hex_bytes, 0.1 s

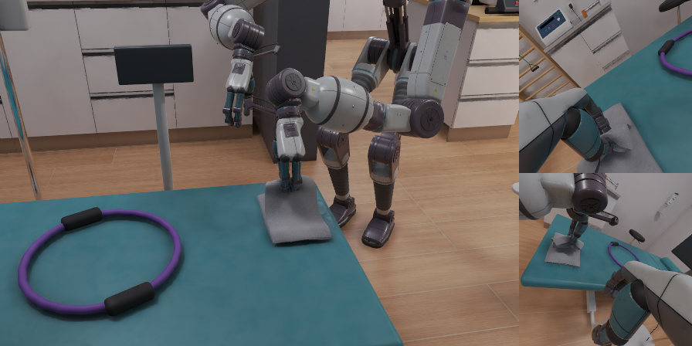R -50 530 1300, 1 100 0, -34 0 -94, 70, tips 22 13 153, 30 103 155, 6 103 155. L 77 594 995, 1 100 -3, -19 3 98, 6, tips 21 -39 153, 29 -66 155, 6 -65 155. Camera 688, 1 49 87, 100 -1 0

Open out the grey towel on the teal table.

8018018008008008006938008008008008008008008008007FF7FF800800800800FFF8067F0805800800800800800800
